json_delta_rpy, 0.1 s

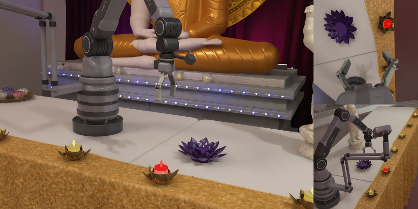R 399 -206 208, 0 0 -100, 0 -100 0, 83. Camera 824 -1109 396, -44 87 -21, 89 45 3

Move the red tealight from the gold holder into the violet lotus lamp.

{"arm": {"position": {"x": 5.4, "y": -15.1, "z": -7.8}, "grip": 0.79}}
